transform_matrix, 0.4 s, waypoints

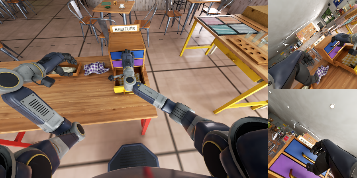R 677 -2 229, 85 0 -53, 53 0 85, 38, tips 15 20 124, 21 73 125, 4 73 125, -13 74 121, -27 76 109. L 502 260 323, 46 -17 -87, -82 30 -50, 40, tips 15 -19 124, 21 -74 125, 4 -74 125, -12 -75 122, -28 -77 109. Base. Head -6 54. Camera 106 -6 662, 58 -6 -81, -10 -100 0
right matrix: -0.002 0.531 0.847 0.677 1.000 0.000 0.002 -0.002 0.001 0.847 -0.531 0.229; gripper: 0.038; thumb: 0.015 0.020 0.124; index: 0.021 0.073 0.125; middle: 0.004 0.073 0.125; ring: -0.013 0.074 0.121; little: -0.027 0.076 0.109
left matrix: -0.345 -0.816 0.464 0.502 -0.939 0.299 -0.172 0.260 0.002 -0.495 -0.869 0.323; gripper: 0.040; thumb: 0.015 -0.019 0.124; index: 0.021 -0.074 0.125; middle: 0.004 -0.074 0.125; ring: -0.012 -0.075 0.122; little: -0.028 -0.077 0.109
base: 0.000 0.000 0.000
head: -0.098 0.949

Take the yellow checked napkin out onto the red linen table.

right matrix: -0.026 0.593 0.805 0.631 1.000 0.021 0.017 -0.013 -0.007 0.805 -0.593 0.253; middle: 0.004 0.074 0.125
left matrix: -0.345 -0.816 0.464 0.502 -0.939 0.299 -0.171 0.260 0.001 -0.495 -0.869 0.323; gripper: 0.041; middle: 0.004 -0.075 0.125; ring: -0.012 -0.074 0.122; little: -0.027 -0.077 0.109
